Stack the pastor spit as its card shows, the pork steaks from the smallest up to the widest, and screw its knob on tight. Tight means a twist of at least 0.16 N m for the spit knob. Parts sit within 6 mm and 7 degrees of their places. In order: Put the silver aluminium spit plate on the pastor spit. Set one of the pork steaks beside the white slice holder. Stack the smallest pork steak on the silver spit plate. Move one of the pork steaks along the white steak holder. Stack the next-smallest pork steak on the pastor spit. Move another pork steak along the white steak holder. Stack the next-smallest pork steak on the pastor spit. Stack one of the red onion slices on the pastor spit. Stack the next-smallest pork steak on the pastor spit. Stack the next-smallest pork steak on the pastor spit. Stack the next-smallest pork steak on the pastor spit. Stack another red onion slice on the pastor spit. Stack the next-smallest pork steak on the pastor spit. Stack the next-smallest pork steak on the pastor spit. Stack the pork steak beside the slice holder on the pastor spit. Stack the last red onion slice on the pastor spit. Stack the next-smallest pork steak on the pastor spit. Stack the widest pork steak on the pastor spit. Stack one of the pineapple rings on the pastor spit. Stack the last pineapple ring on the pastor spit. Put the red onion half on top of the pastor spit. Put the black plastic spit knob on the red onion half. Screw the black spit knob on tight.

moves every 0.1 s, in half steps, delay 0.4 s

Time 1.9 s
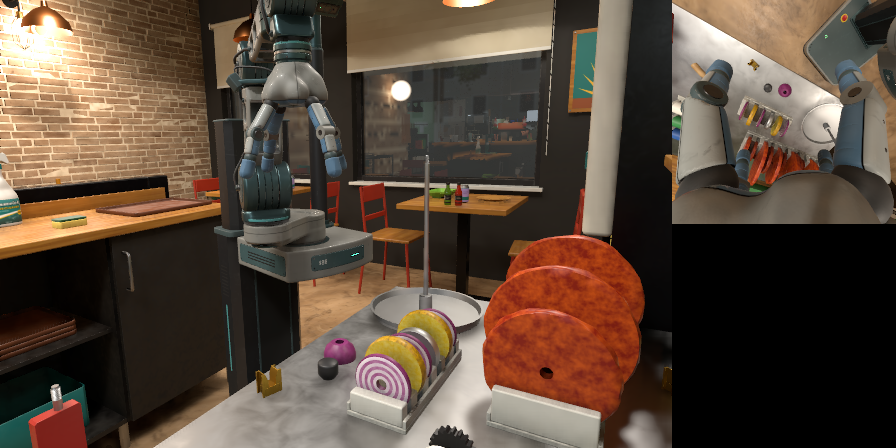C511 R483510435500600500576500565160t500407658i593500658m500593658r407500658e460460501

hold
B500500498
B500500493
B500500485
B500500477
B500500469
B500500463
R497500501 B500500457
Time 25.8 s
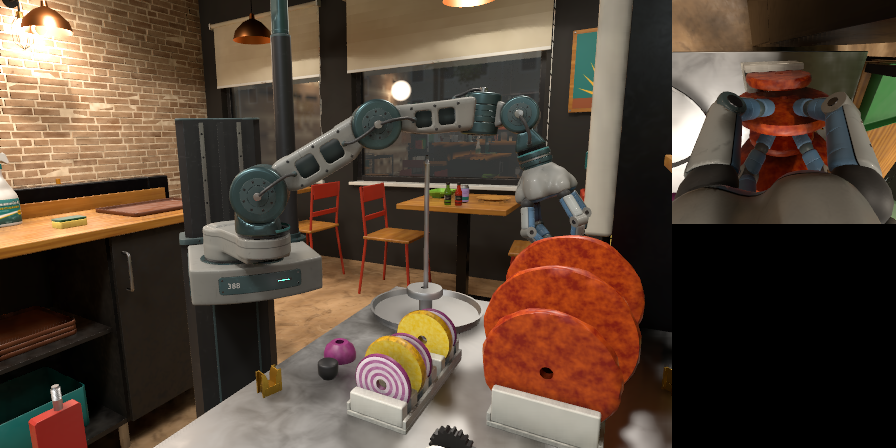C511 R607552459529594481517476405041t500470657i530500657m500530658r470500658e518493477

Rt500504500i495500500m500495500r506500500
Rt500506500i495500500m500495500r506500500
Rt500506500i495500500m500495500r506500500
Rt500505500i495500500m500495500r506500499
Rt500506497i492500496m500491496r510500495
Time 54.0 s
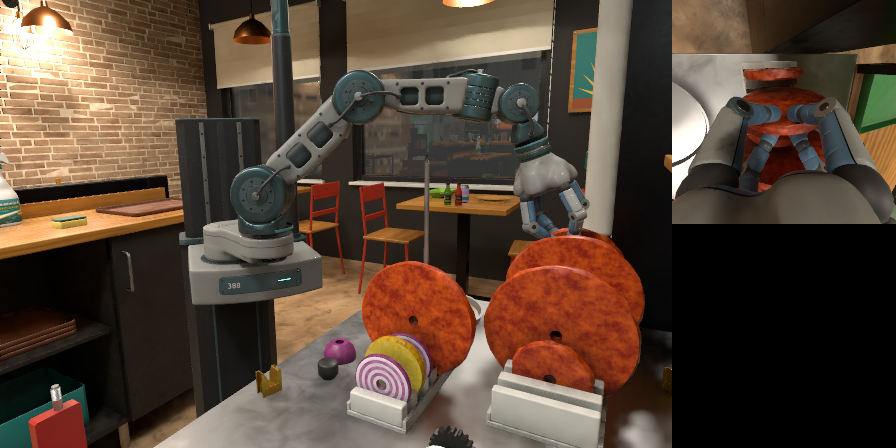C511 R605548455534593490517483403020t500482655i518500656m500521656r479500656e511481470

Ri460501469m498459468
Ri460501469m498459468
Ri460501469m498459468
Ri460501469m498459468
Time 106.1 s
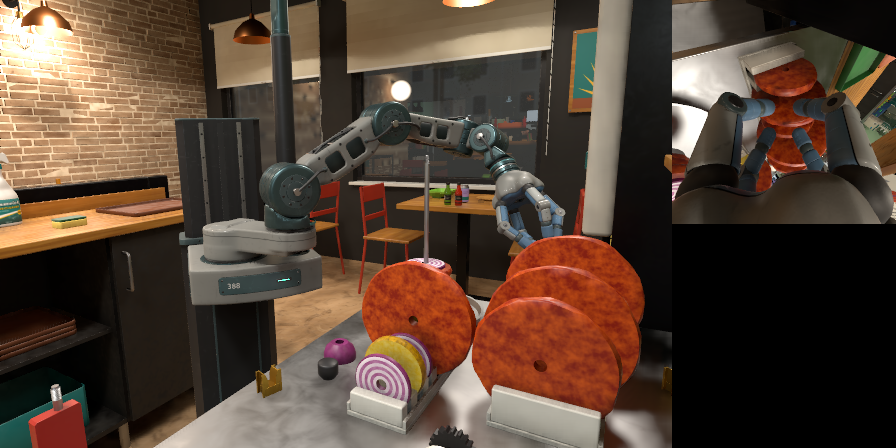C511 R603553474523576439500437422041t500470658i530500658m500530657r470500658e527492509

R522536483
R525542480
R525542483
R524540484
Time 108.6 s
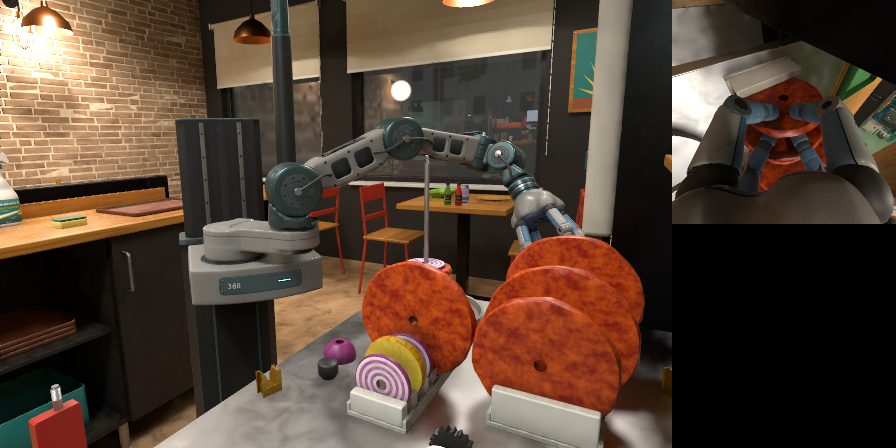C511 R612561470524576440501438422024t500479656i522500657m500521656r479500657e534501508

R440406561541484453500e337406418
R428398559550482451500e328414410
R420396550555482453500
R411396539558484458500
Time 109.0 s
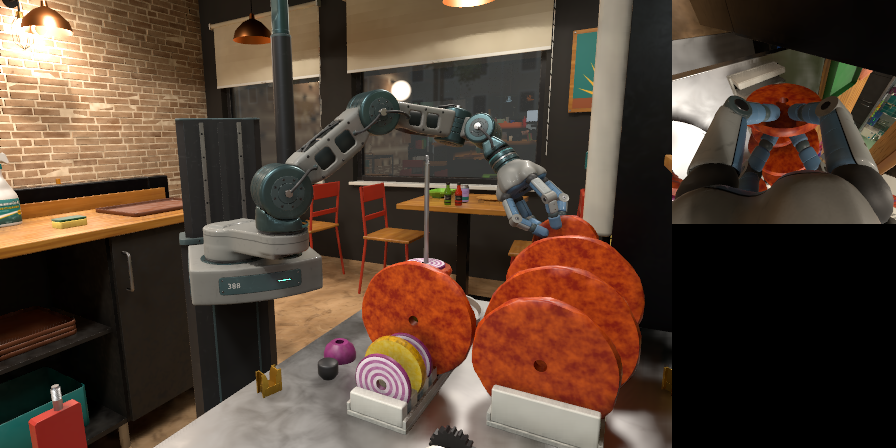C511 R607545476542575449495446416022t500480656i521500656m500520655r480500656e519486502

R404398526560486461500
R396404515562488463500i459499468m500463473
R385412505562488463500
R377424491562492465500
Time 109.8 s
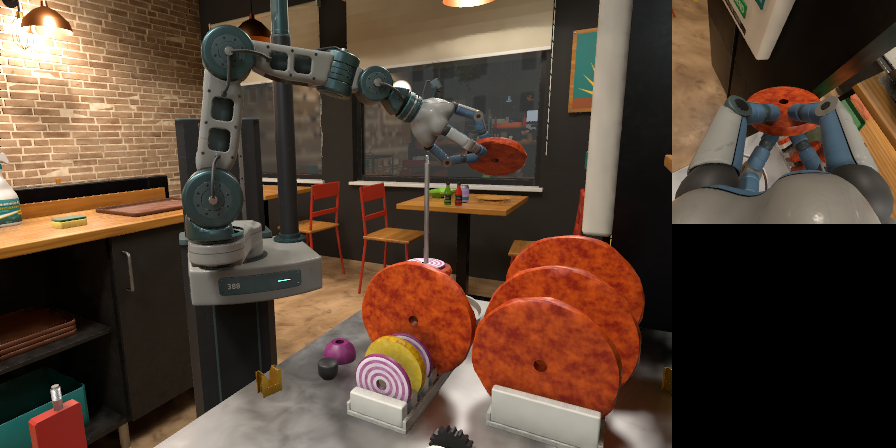C511 R571505491587547513501524403021t500480655i520500656m500519655r481500656e449461470

R396522449539500480500
R439528462527502487500i459499468m500464474r539499470
R483526480515502493500i459499468r539499470
R504520496i459499468r539499470
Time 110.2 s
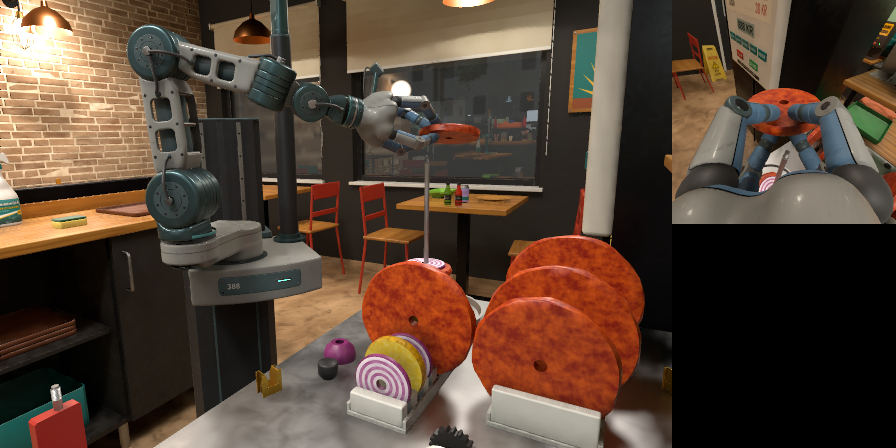C511 R544497484594520528511559420020t500480655i520500656m500519655r481500656e419460470

Ri459499468r539498470
Ri459498467r539498470
Ri459498467r539498470
Ri459498467r539498470
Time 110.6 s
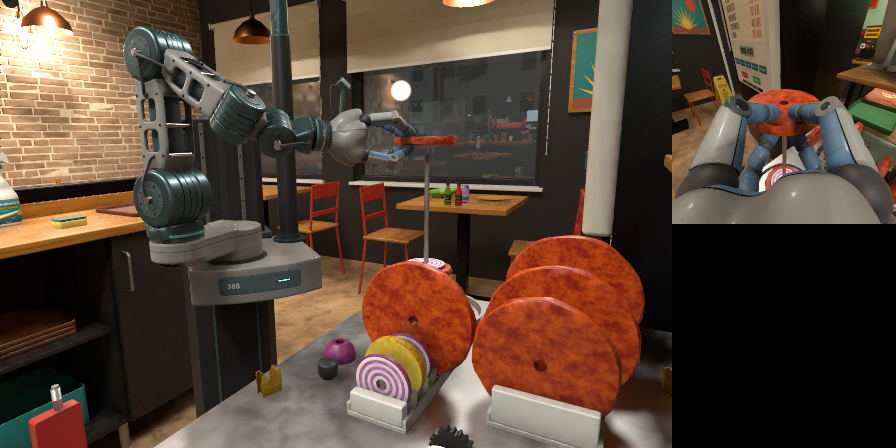C511 R534503478595508529515571431020t500480655i520500656m500519655r481500656e417460472

R500506500499498499500i459498467r539498470
R499520501i459498467m501464474r539498470
R501532501500500497500i459498467m501464474r539498470
R501534501i459498467m501464474r539498470
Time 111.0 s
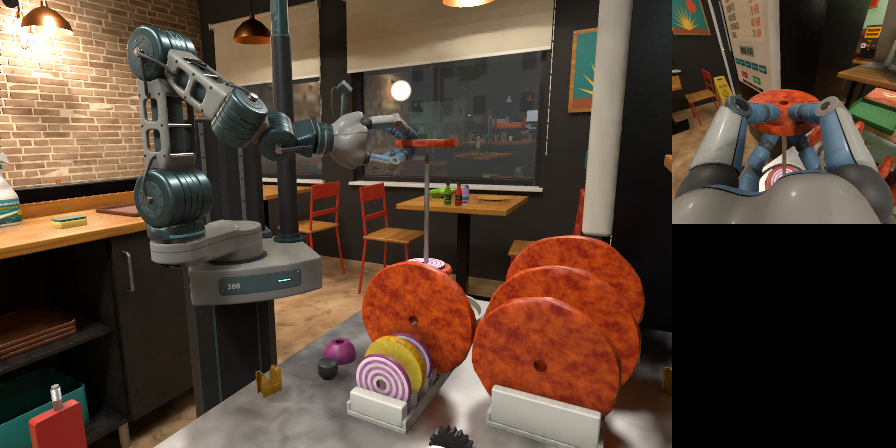C511 R534503477595508529515571431020t500480655i520500656m500519655r481500656e418460471

R500532500i459498467m501464474r539498470e524510484
R500532500i459498467m501464474r539498470
R499540501499500501500i459498467m501464474r539498470
R500556500499500504500i459498467m501464474r539498470
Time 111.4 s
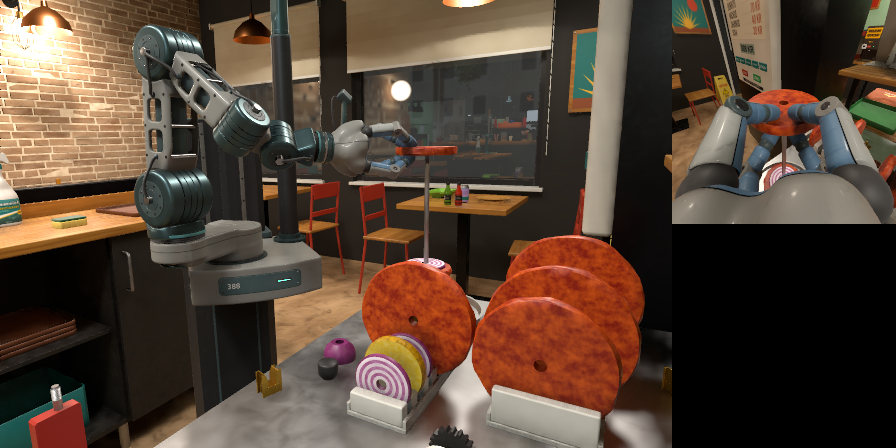C511 R534508478595507529516570431020t500480655i520500656m500519655r481500656e422460469

R501576499497500506500i459498467m501464474r539498470
R500598500496500510500i459498467m501465474r539498470
R500612500496500513500i459498466m501465474r539498470
R500616500497500514500i459498466r539497470
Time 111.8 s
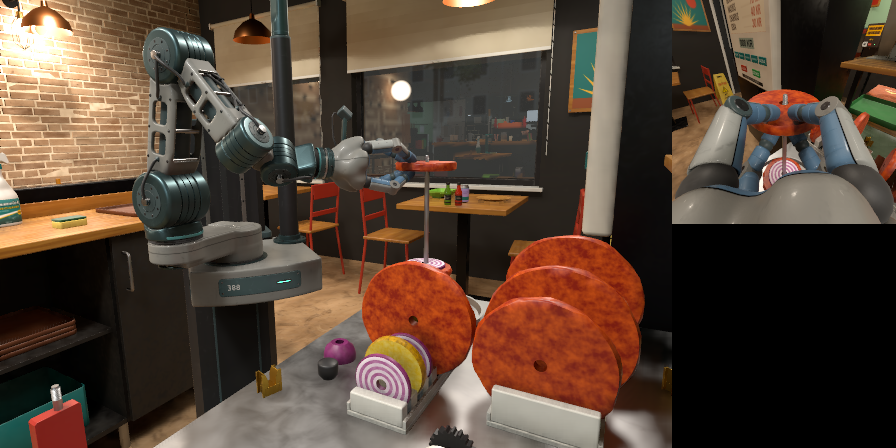C511 R534516478595508529515570430020t500480655i520500656m500519655r481500656e428462465

R500610500497500511500i459498467m501465475r539497470
R500596503497498511500i459498467m501465475r539497470
R499574501497500509500i459497467m501465475r539497470
R499554501i459497466m501465475r539497470
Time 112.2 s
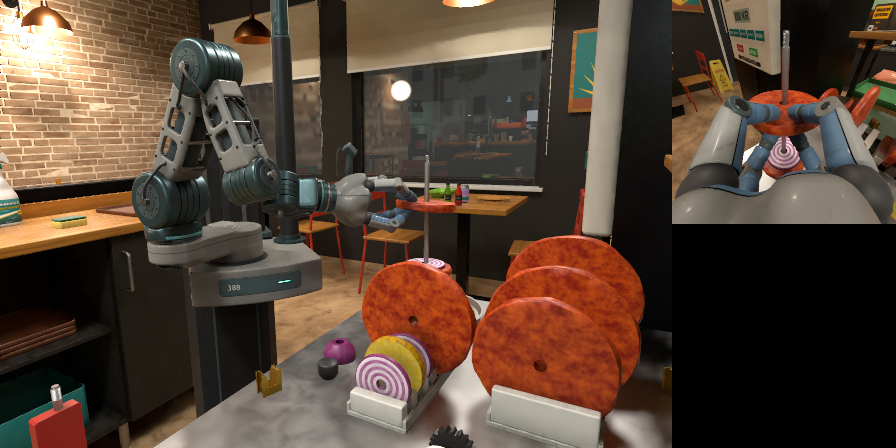C511 R534537478594516529510569428020t500480655i520500656m500519655r481500656e443468456

R497536500i459497466m501465475r539497470
R499516499i459497466m501465475r539497470
Ri459497466m501465475r539497470
Ri459497466m501465475r539497470
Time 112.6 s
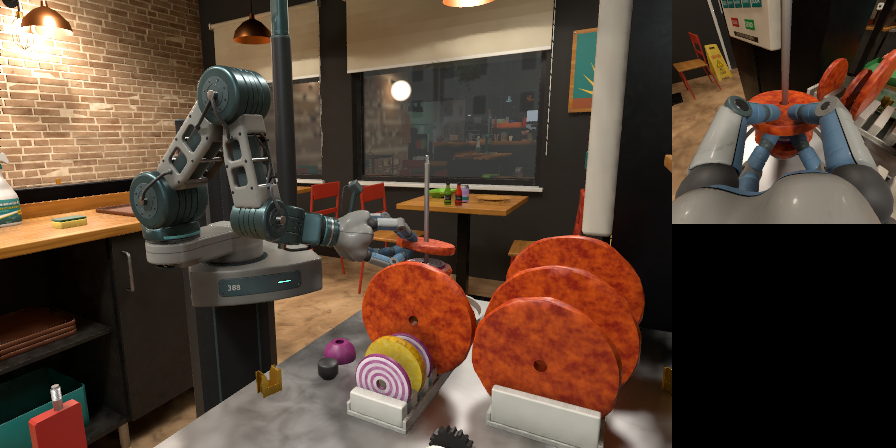C511 R534556478593523528505568427020t500480655i520500656m500519655r481500656e456481449

Ri459497466m501465475r539497470
Ri459497466m501465475r539497470
Ri459497466m501465475r539497470
Rt500515492i474498484m501479488r524498486
Rt500501499i497500499m500498499r502500499
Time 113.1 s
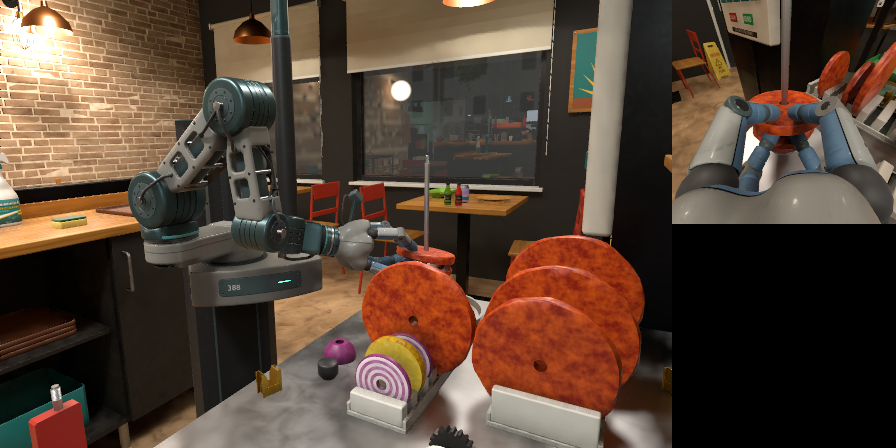C511 R534559478593523528505568427020t500480655i520500656m500519655r481500656e458485448

Rt500498500i502500500m500502500r498500500
Rt500496500i504500500m500504500r496500500
Rt500496500i504500499m500504500r496500500
Rt500498500
Rt500499500
Rm500501500
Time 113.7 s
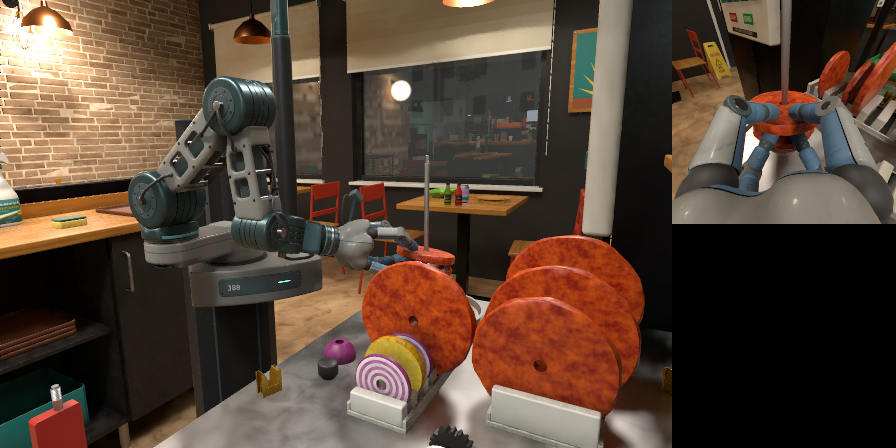C511 R534559478593524528505568427024t500478656i522500657m500521655r480500656e458485448

R493502499
R479506493e475508500
R466506489r500500499e456510502
R460506489
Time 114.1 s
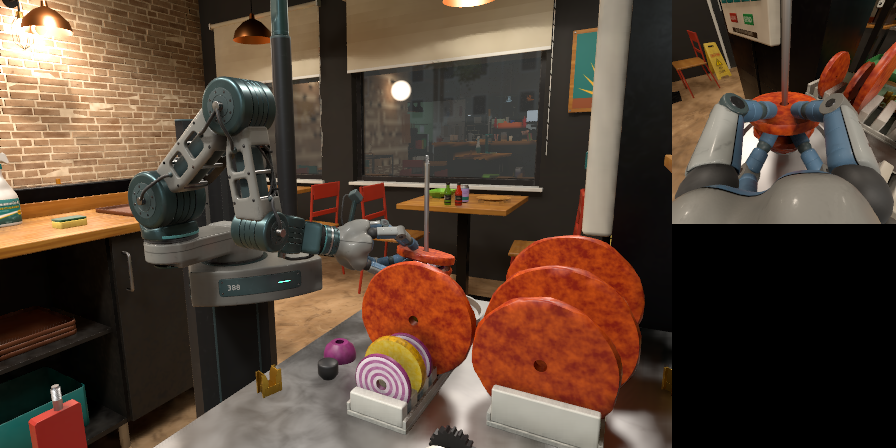C511 R534559478593523528505568427031t500475656i525500656m500525655r476500656e458485448

R460502483499498501500e446502501
R462496474496496501500m500498500e436490502
R478484454483492503500t500498501i502500501m500501501r497500501
R518480425465486507500t500497501i503500501m500503501r496500501
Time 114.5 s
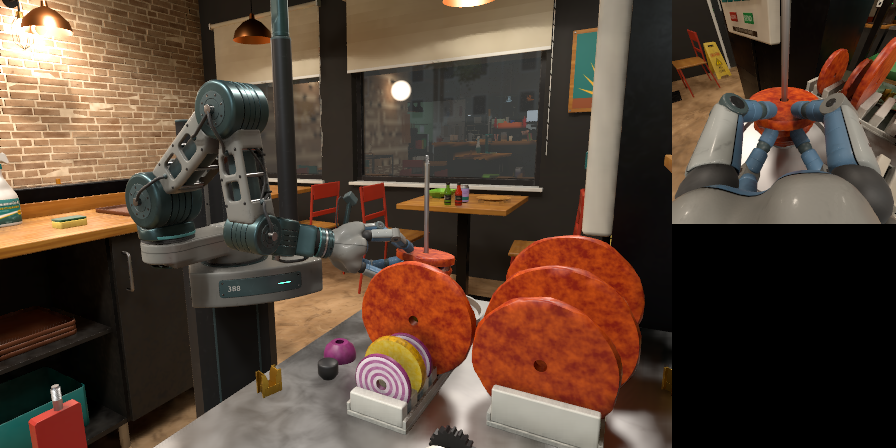C511 R530560476593523528505568427032t500474656i526500656m500526655r475500656e453487448

R549476405451482513500m500504502r496500502
R553474403442484519500t500498501i503500501
R546474413438490523500t500498501m500502501r498500501
R540476425437496525500
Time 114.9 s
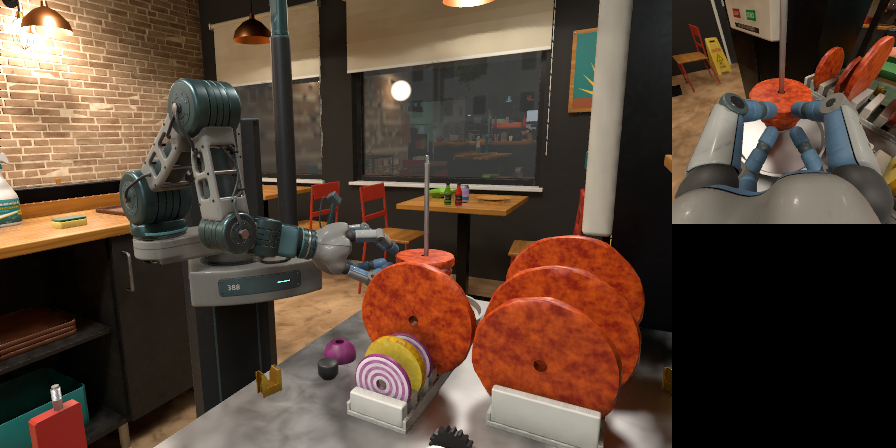C511 R523559471592525529507564423032t500474656i526500656m500525655r475500656e442484447

R536478432438500526500m500501500
R532478442438504526500
R532480447438510526500
R533482454439514527500
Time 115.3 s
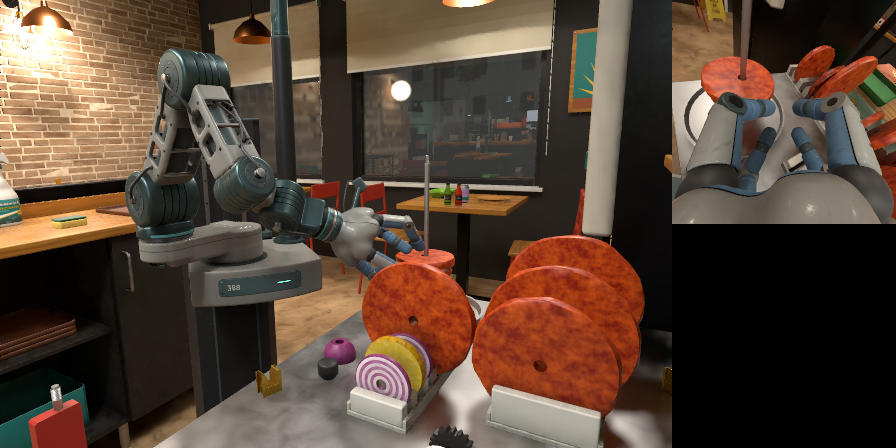C511 R533555452585547526511531406039t500471657i529500657m500529657r471500657e439472451

R536484457441520529500
R542484457442524530500e565508530
R553486457445528530500
R563492456449534529500
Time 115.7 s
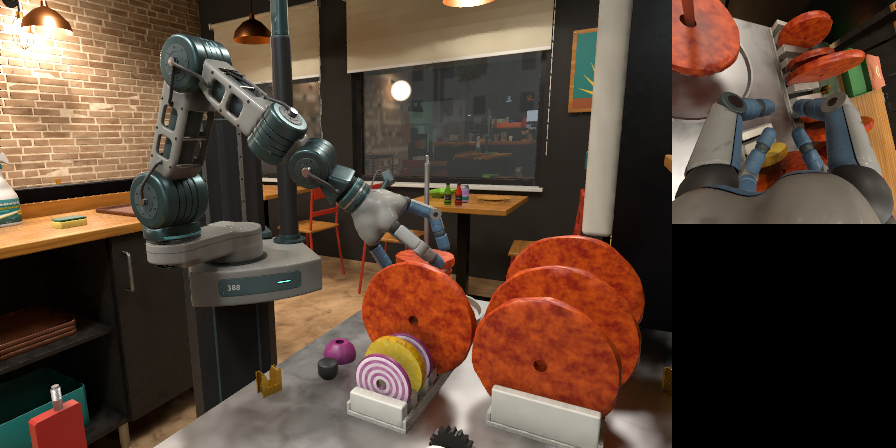C511 R540551438575567499508489401040t500470657i530500657m500530657r470500657e438465460

R565504463461530523500
R551518474476520513500
R528520483487510504500
R513514490
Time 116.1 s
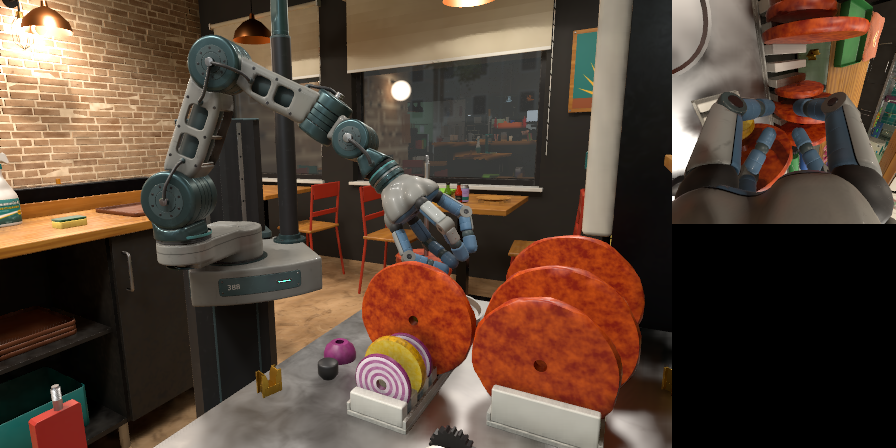C511 R548548427556572460499452412041t500470657i530500657m500530657r470500657e450466466

hold
hold
hold
R511514494
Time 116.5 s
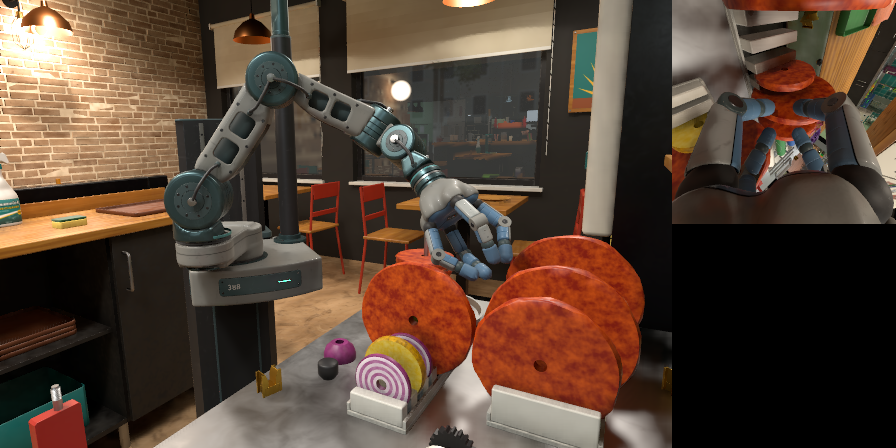C511 R558550420541568439493436423041t500470657i530500657m500530657r470500657e471473469

R522528486
R530536481
R531536480
R530536481
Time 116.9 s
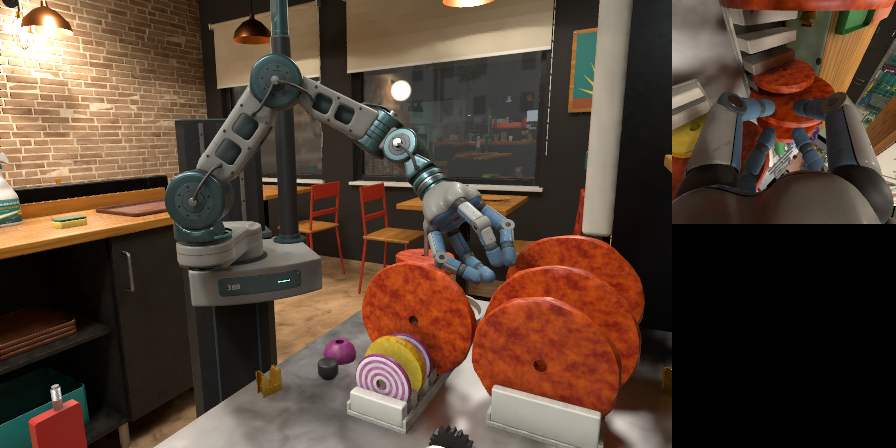C511 R558550419541567439492435424041t500470657i530500657m500530657r470500657e472473469

R530536481
R530534481
R527530481
R522526486
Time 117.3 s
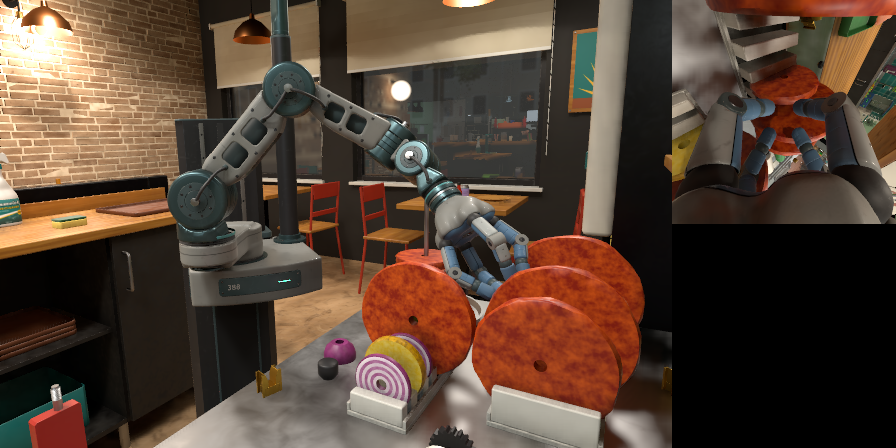C511 R564557416541567438493435424041t500470657i530500657m500530657r470500657e479478467

R517520489
R508512494
R503504497
hold
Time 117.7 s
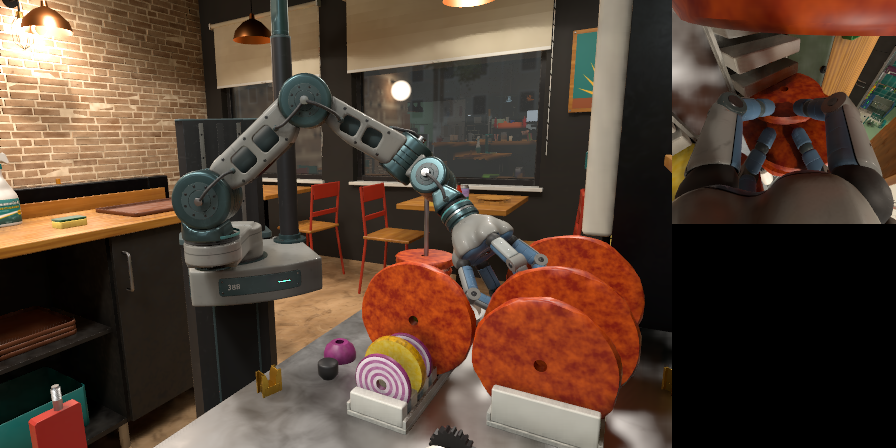C511 R570564412541568439493435424040t500470657i530500657m500530657r470500657e487483465

hold
Rt500505500i496500500m500496500r505500500
hold
Rt500505500i495500500m500496500r505500500
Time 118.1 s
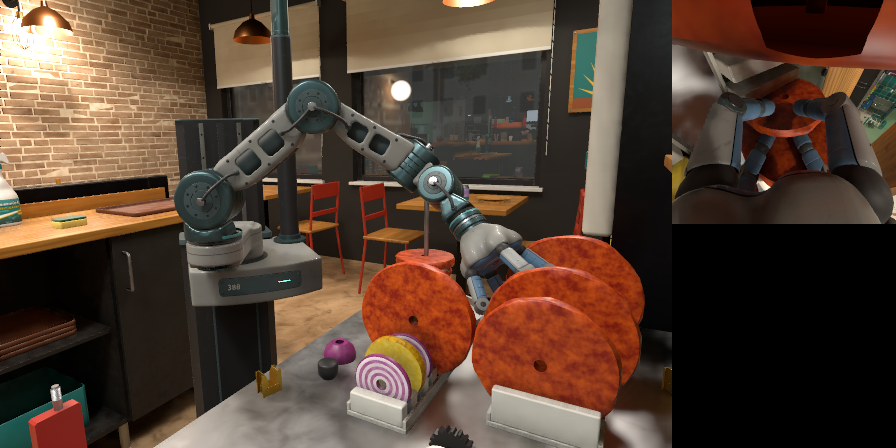C511 R573567411541567438493435424040t500470657i530500657m500530657r470500657e489485465

Rt500505500i495500500m500496500r505500500
Rt500505500i495500500m500496500r505500500
Rt500500499i495500500m500499500r501500500
Rt500506497i491500496m500491496r510500495
Rt500518490i475500485m500473485r528500484
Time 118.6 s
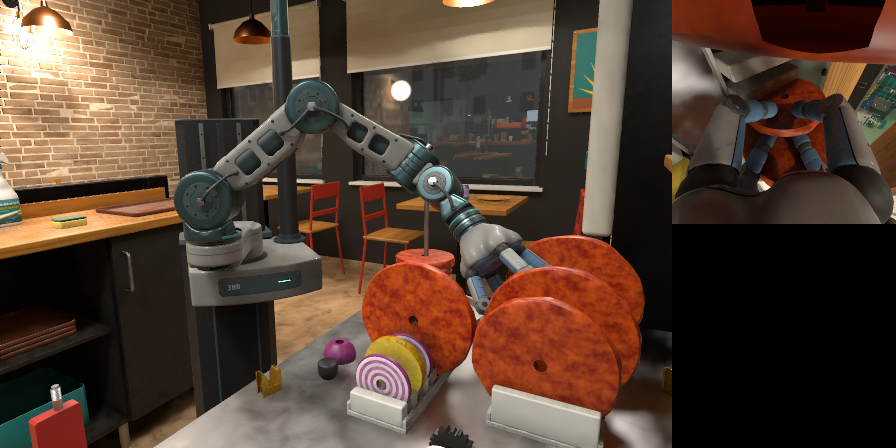C511 R572567410541567438493435424032t500475658i526500657m500526657r474500658e489485465

R497486500t500528483i461500472m500460472r541500471
R494458503t500529481i459500468m500458468r543500467
R492430506500500497500t500528482m500459469r542500468
R492412509503500491500t500528483
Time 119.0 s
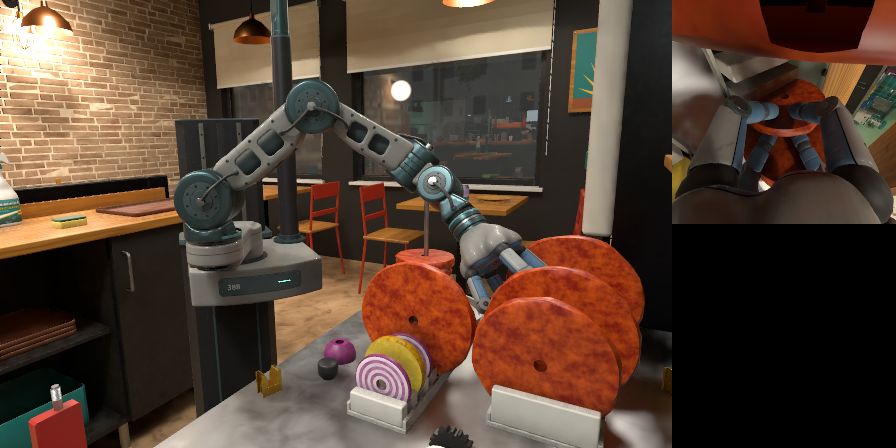C511 R572567411541567439493435424027t500478657i522500657m500524657r477500657e489485465

R489404511511500477500i460500469m500460470
R485406519524498459500
R476410527535496447500
R466414534540492444500
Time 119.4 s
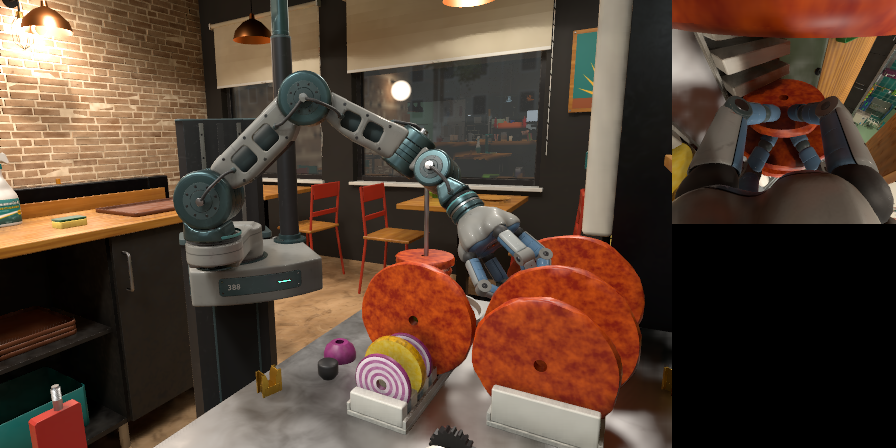C511 R572558412543567440493436423022t500480655i520500656m500521656r479500656e486481465

R461416540545488446500
R454416544546486447500
R450416549548484449500
R447418557549482450500
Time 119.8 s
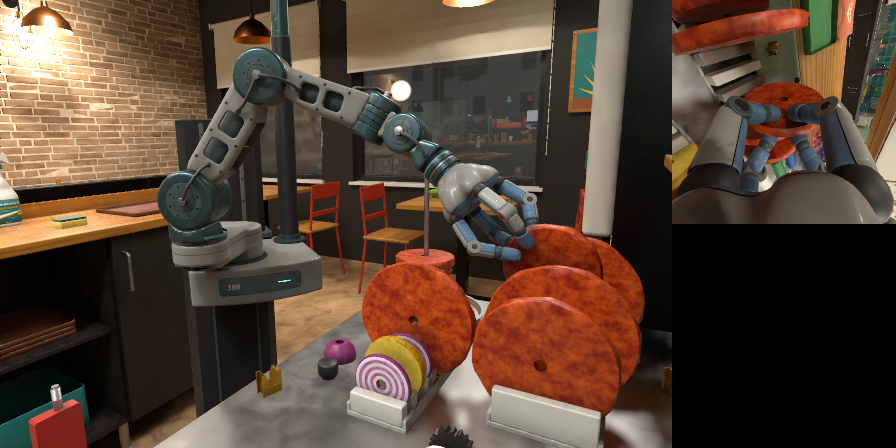C511 R568539416563562453478456413021t500481655i520500656m500520655r480500656e467472463

R441420563550480451500
R438424571552478453500
R434428581553476457500
R432434593555474461500
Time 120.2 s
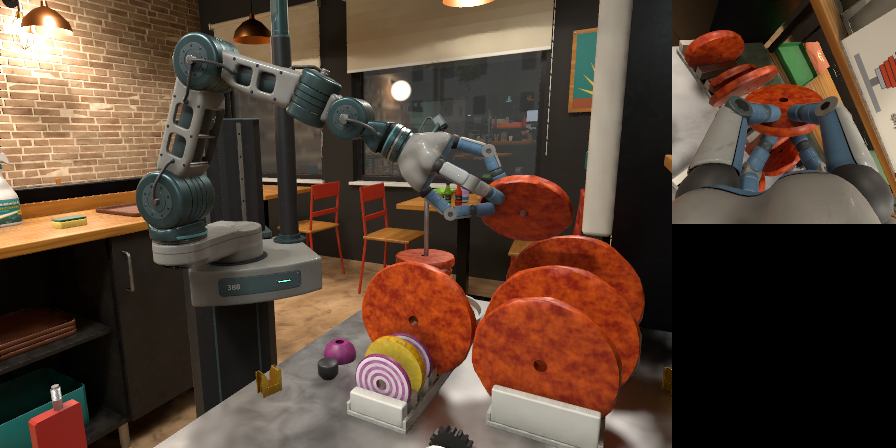C511 R559521426586546478478495403021t500481655i520500656m500520655r480500656e442465463

R433444605553476468500
R436460614551476480500t500526484i460500469m500462472r540500470
R445478619542478491500e466500531
R456500616534480502500e469500534
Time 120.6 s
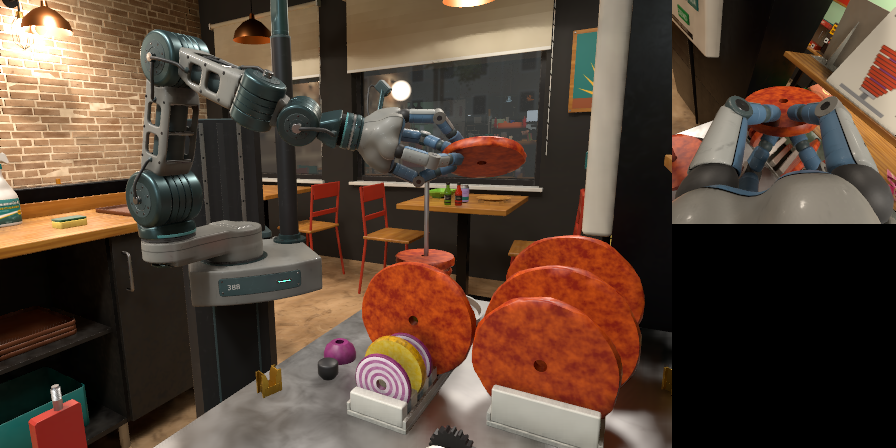C511 R546506442598520504497536407020t500481655i520500656m500520655r480500655e427463465

R474514595524484507500e485498524
R499522558513490507500e504500504
R512522525506494506500
R510512510
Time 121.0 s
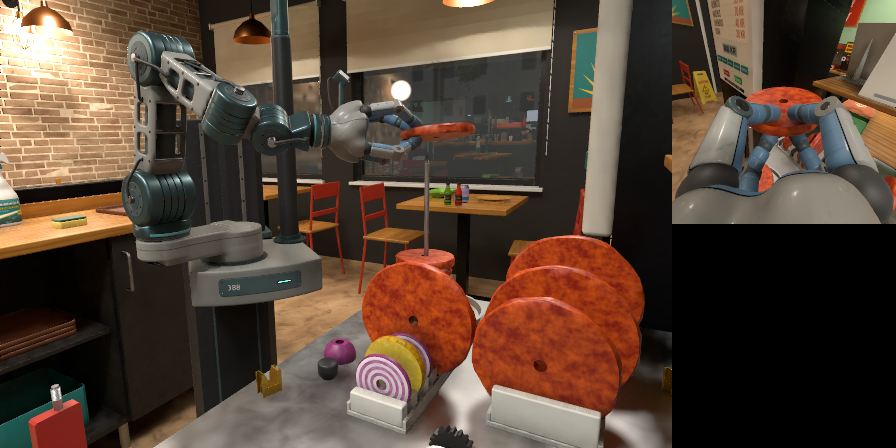C511 R533498466597505523514564424020t500481655i520500656m500520655r480500655e418462471

hold
hold
hold
R501514501
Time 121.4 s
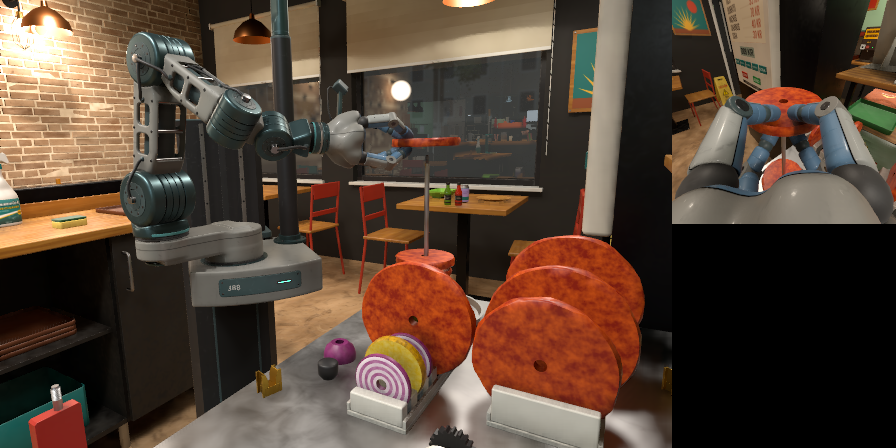C511 R532503477595508529515571431020t500481655i519500656m500520655r480500655e417461474

R501530501499500499500
R501538501
R500538500
R500538500i460499468r540499471
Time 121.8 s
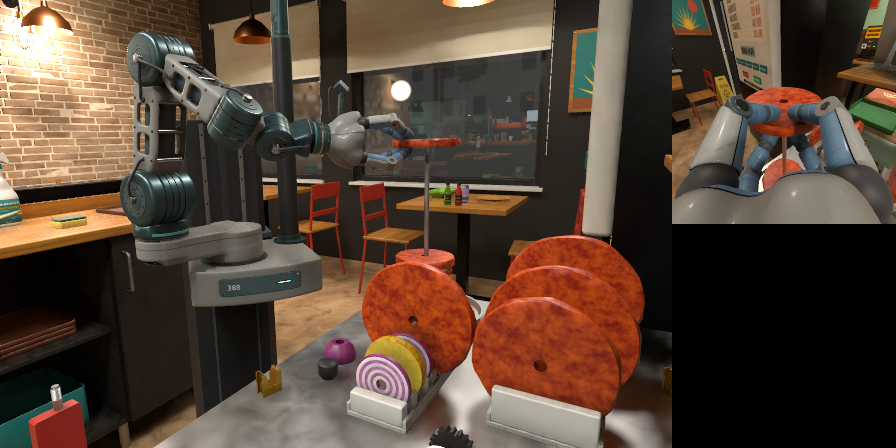C511 R532503477595508529516570431020t500481655i519500656m500520655r480500655e417462473

R500542500500500500500
R500562500499500507500
R500586500497500511500
R500610500496500516500e555532467
